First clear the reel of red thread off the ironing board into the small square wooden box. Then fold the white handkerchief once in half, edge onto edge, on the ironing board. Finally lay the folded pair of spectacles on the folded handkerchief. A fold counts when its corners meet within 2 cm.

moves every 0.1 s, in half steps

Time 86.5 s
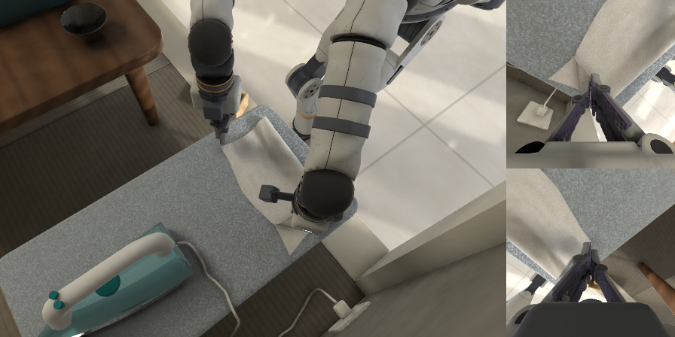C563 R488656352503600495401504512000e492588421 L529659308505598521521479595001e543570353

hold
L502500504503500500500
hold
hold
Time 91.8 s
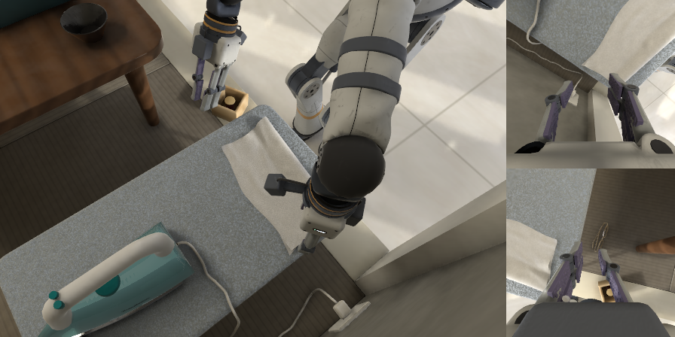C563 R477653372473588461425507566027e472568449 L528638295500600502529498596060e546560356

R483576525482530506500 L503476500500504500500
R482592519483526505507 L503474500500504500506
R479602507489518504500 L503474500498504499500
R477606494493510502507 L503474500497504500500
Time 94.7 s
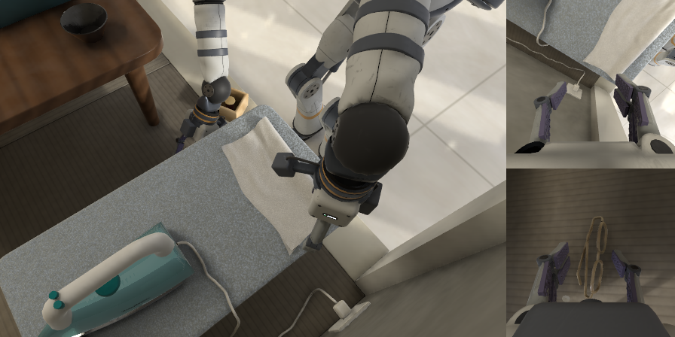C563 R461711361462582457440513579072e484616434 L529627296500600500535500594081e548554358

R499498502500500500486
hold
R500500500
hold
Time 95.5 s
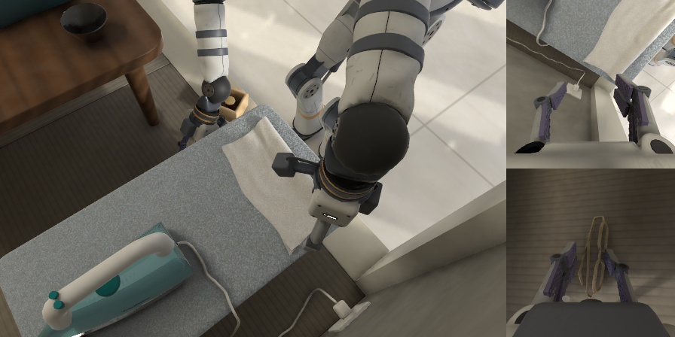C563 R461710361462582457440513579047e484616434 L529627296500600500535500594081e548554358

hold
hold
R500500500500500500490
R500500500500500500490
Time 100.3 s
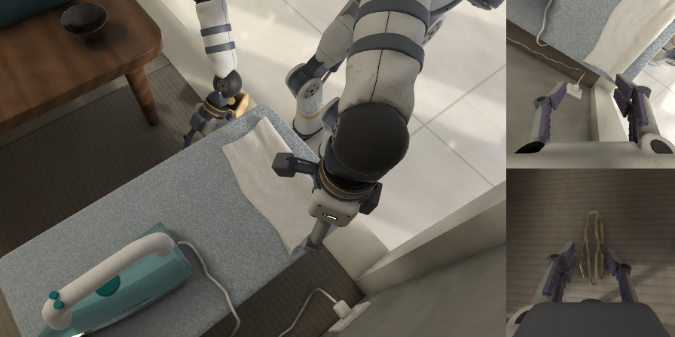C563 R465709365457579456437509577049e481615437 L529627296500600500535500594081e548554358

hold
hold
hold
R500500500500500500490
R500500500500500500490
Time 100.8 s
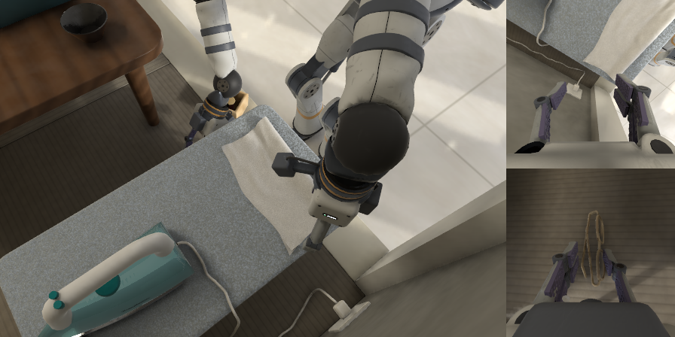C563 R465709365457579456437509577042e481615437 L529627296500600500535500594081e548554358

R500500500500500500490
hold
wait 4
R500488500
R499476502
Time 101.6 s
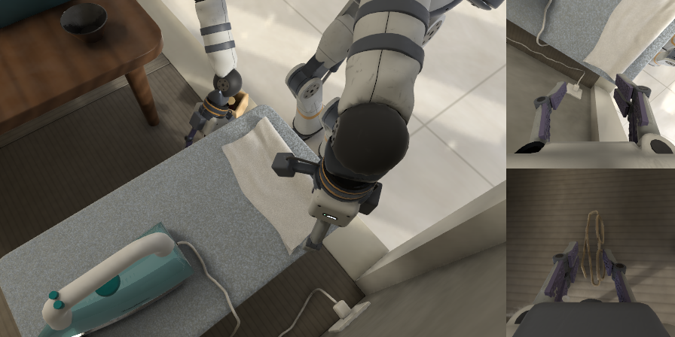C563 R465708365457579456437509577041e481614437 L529628296500600500535500594081e548554358

R500468503
R499472504
R499482502
hold
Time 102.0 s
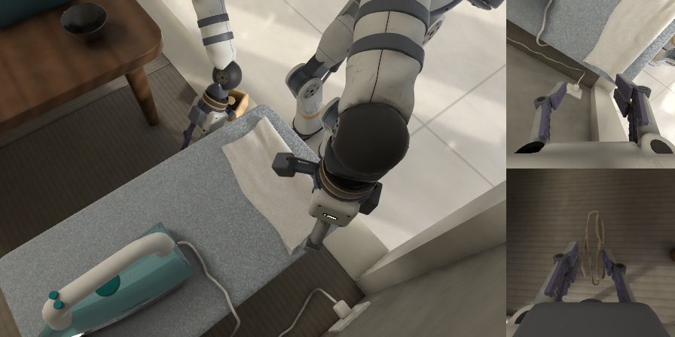C563 R465703366457579456437509577041e478610438 L529627296500600500535500594081e548554358

hold
hold
R507484511
R513464523
R517438534
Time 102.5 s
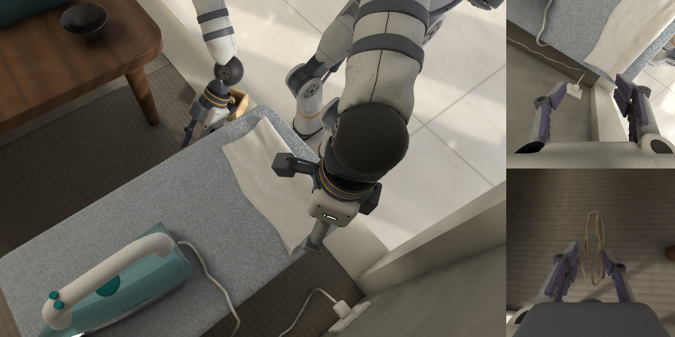C563 R466699368457578455437509577041e476606439 L529627296500600500535500594081e548554358

R523422539
R527406537
R528398530
R525394523501502498500
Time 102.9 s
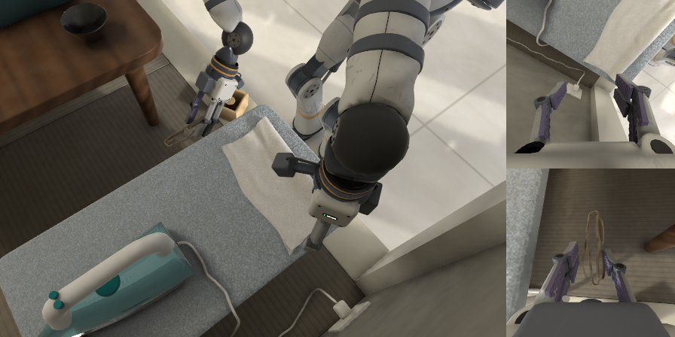C563 R471681375457578455437510577041e470592446 L529627296500600500535500594081e548554358

R525392517
R523386513
R521388506502500501500
R521394496502494501500
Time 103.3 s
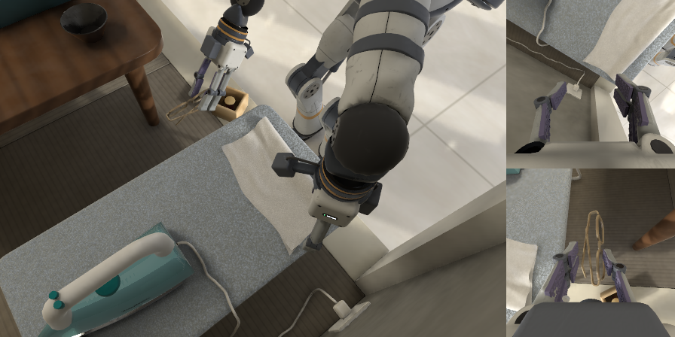C563 R476658378457579455437510577041e470574450 L529627296500600500535500594081e548554358

R524406486502484501500
R527436476500472500500
R527468466500466500500
R527488460500462500500
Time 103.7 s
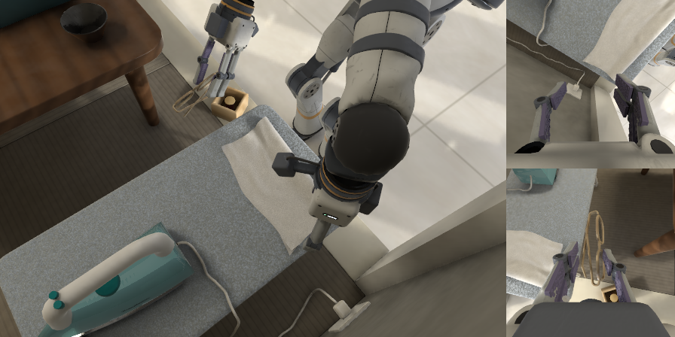C563 R480645375463579450427509568041e472564453 L529627296500600500535500594081e548554358

R527496460498460499500
R527498463498458499500
R527500463498458499500
R524500463500460500500
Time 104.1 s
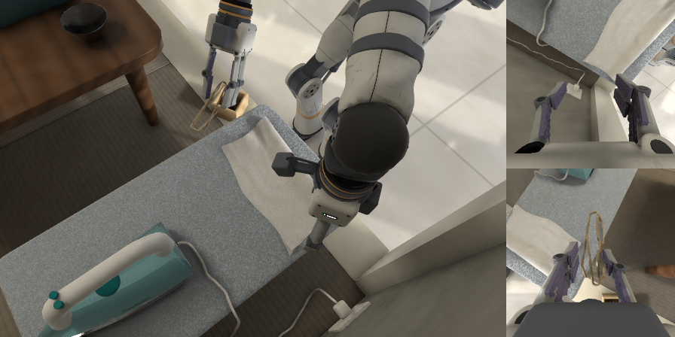C563 R487644366481579441409509541041e473564452 L529627296500600500535500594081e548554358

R526500464500460500500
R526500464500460500500
R526500464498460499500
R527500463498460499500e515498474
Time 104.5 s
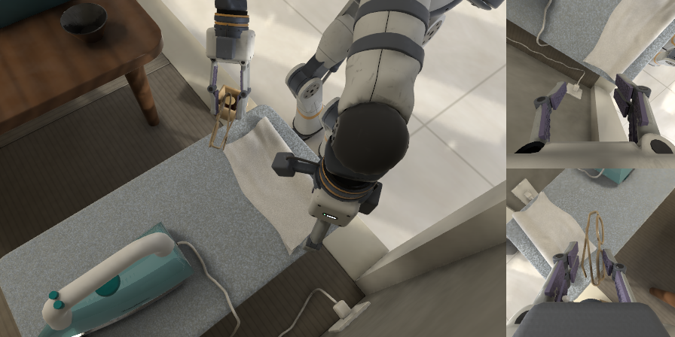C563 R492645358499579439401509514041e476562448 L529627296500600500535500594081e548554358

R527498463500460500500e507512478
R525498461500460500500e490542487
R524500463498460499500e478568493
R525500466498460499500e479580491
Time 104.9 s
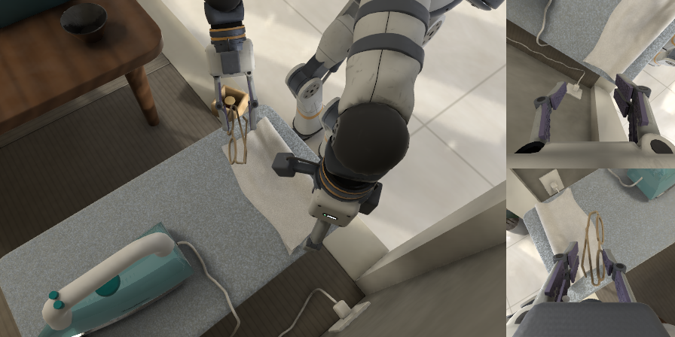C563 R498645351516579441401510486041e475570444 L529628296500600500535500594081e548554358

R526500464497460500500
R528506461497460500500
R531510458497462500500
R531526458499470502500
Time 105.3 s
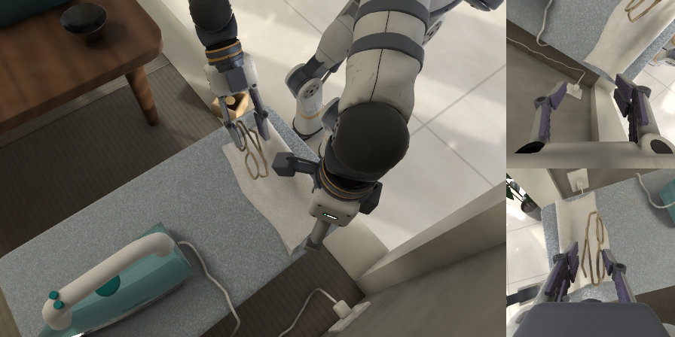C563 R503645343532579448409510459041e475585438 L529627296500600500535500594081e548554359

R531538458499480502500
R529542464499490502500
R520534475
R508520486
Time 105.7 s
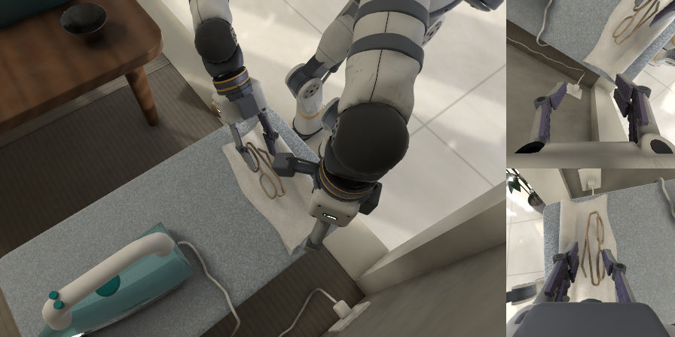C563 R509652336537579451414510451041e482593430 L529627296500600500535500594081e548554359

R501508496
hold
hold
R501510498
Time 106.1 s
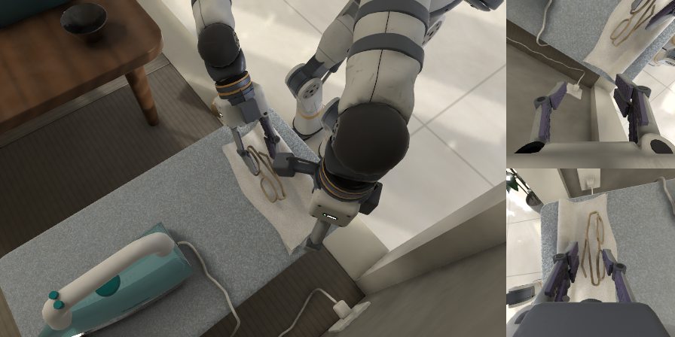C563 R509654335536579451413509451041e482593429 L529627296500600500535500594081e548554358

R501522496
R502526494
R501524496
R501518498
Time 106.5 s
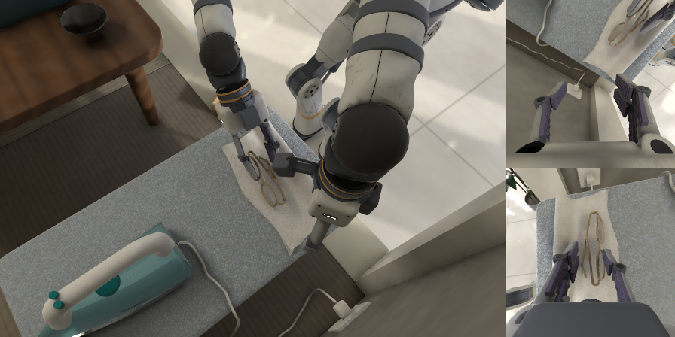C563 R510658334537579451413509451041e484596428 L529627296500600500535500594081e548554358

R500512500
R500508500
R500504500500500500510
R500502500500500500508
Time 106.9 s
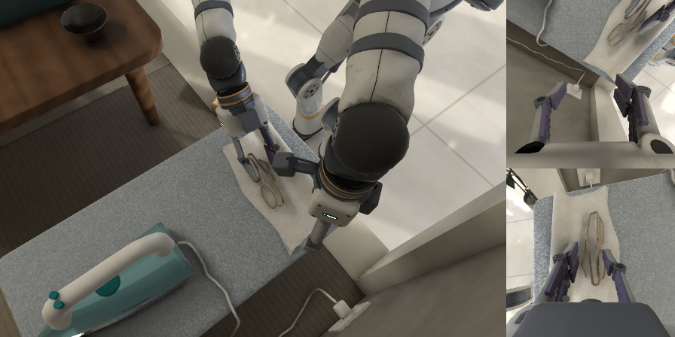C563 R510660334536579450413509451041e484597428 L529627296500600500535500594081e548554358

hold
hold
hold
hold
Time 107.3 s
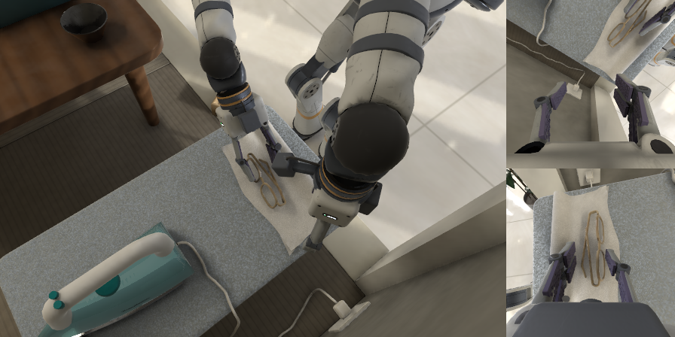C563 R510660334537579450413509451049e484597428 L529627296500600500535500594081e548554358

R500500500500500500514
hold
hold
hold
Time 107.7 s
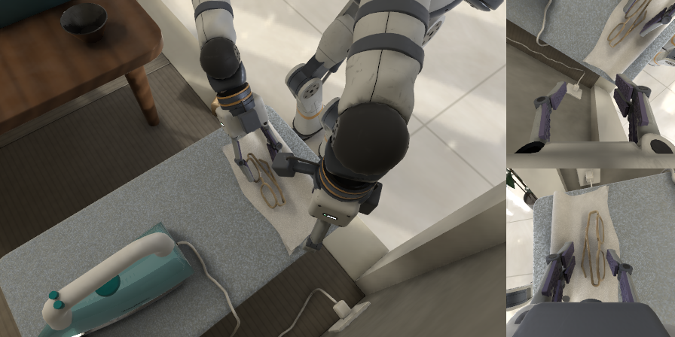C563 R510660334537579450413509451055e484597428 L529627296500600500535500594081e548554358

hold
hold
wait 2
R498482503
R495464506500500500503
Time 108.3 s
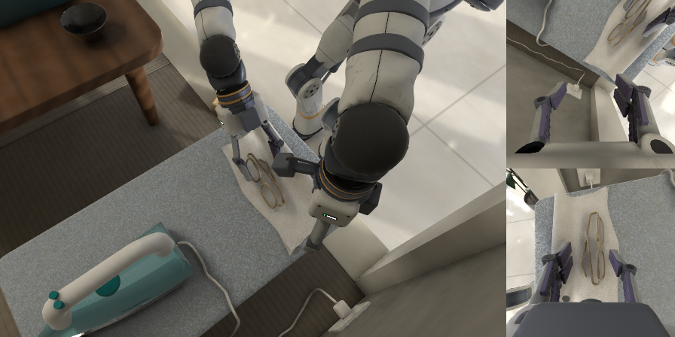C563 R509658335536579450413509451063e484597428 L529628296500600500535500594081e548554358

R493446509
R492438514500500500508e482464519
R486432524504508501500e479450524
R478432534509516502510e478436531
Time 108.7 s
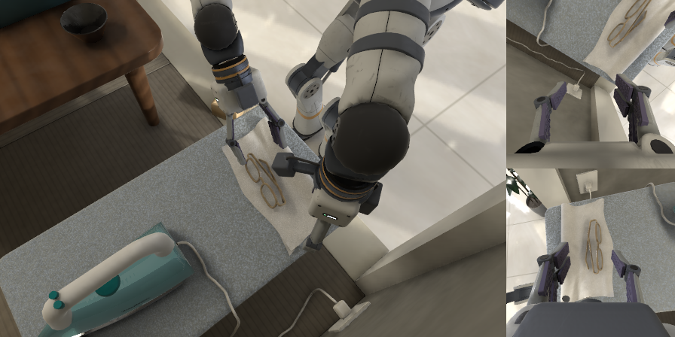C563 R507647337535579450412509453071e480588432 L529627296500600500535500594081e548554358

R472440544514524501500
R469446549516528502505
R468452554519530502500
R468452554519530502505
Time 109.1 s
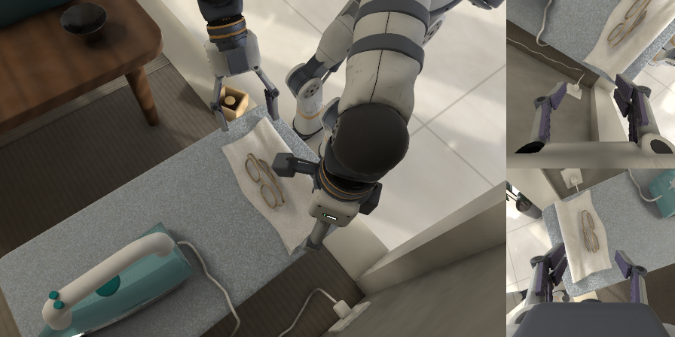C563 R501634349523585453404511474086e477573440 L529628296500600500535500594081e548554358

R470456550518528504500
R473460547516526502500
R479470537513520503500e503466522
R486478524510514500500
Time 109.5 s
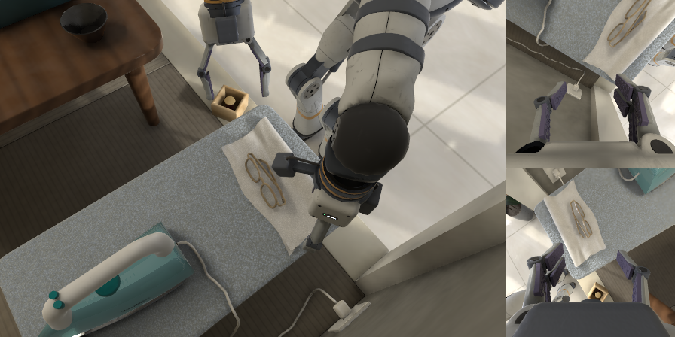C563 R496627357514589457401511490088e477562446 L529627296500600500535500594081e548554358

hold
R498496503503502500503
hold
hold
hold
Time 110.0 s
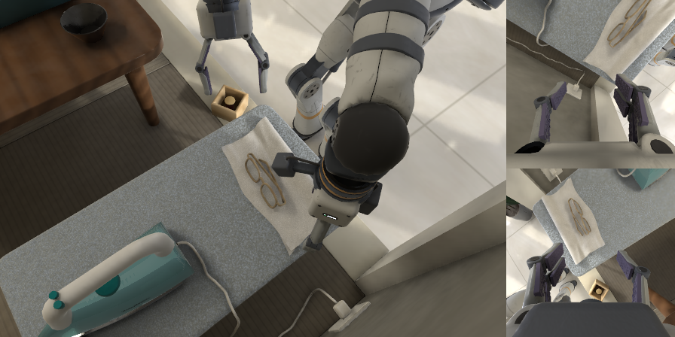C563 R495626358513590459401511493088e477561447 L529627296500600500535500594081e548554358

R500500500500500500503
hold
hold
hold
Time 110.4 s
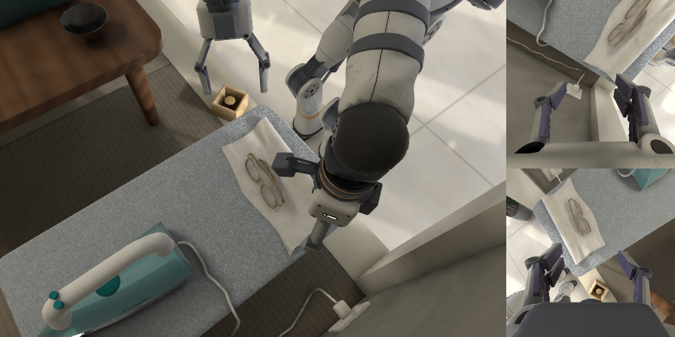C563 R495626358513590459401511493091e477561447 L529627296500600500535500594081e548554358

hold
hold
hold
hold
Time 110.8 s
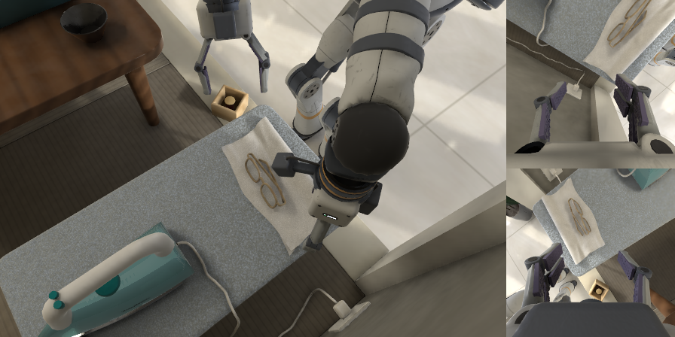C563 R495626358513590459401511493091e477561447 L529627296500600500535500594081e548554358

done
